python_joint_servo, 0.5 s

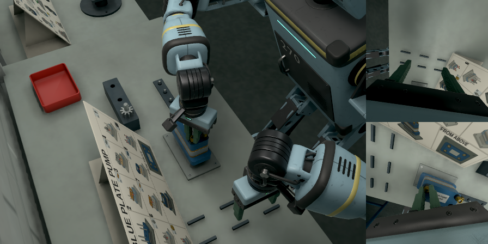R joints 123 1 -95 76 -80 87 40, 496 61 146, 0 0 -100, 56 -83 0, 12. L joints 121 60 -82 106 97 -102 -42, 473 325 197, 0 0 -100, 100 1 0, 78. Torso joints 430. Base. Camera 775 598 992, -26 -55 -79, -90 44 -1
right.servo_j([2.152, 0.015, -1.664, 1.332, -1.394, 1.522, 0.705])
right.gripper.move(0.012)
left.servo_j([2.103, 1.043, -1.438, 1.854, 1.692, -1.780, -0.732])
left.gripper.move(0.078)
torso.move(0.430)
base.move(0.000, 0.000, 0.000)

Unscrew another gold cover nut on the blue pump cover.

right.servo_j([2.110, 0.019, -1.606, 1.333, -1.449, 1.566, -0.463])
right.gripper.move(0.000)
